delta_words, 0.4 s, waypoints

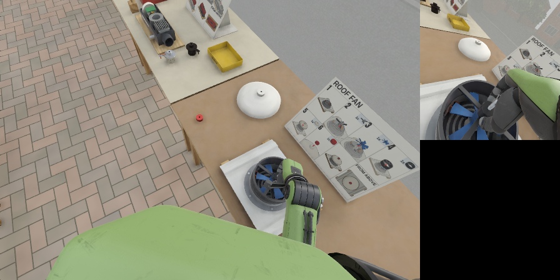R 245 708 219, -8 100 4, 41 -1 91, 20, tips 16 22 124, 16 70 125, 6 45 70, -10 42 62. Base. Camera 868, 0 89 46, 100 0 0

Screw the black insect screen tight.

R right 0 tipaway 0 close 16t485512500i515488499m500500499r500500500 B500500500
